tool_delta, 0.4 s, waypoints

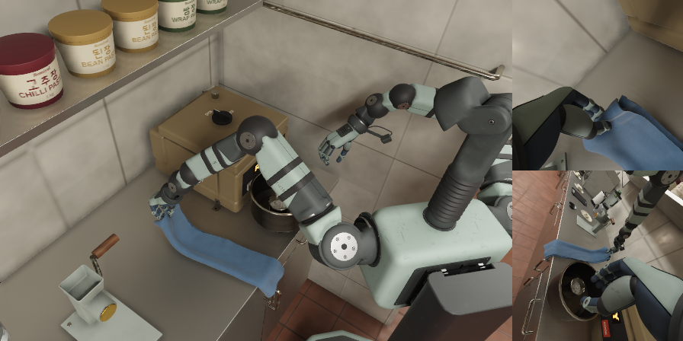R 268 811 870, -9 100 -4, -93 -10 -35, 28, tips 13 19 105, 17 60 105, 3 59 106, -10 60 102. L -230 977 783, 10 99 -4, 92 -11 -39, 2, tips 12 -28 105, 18 -43 106, 3 -42 106, -11 -38 103. Camera 1086, 3 71 71, 100 -5 0

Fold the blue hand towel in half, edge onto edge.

R500500500500500500499t500500499i500501499m500500500r500500501 L500529475492500500498t502479492i498511496m501508496r500500500
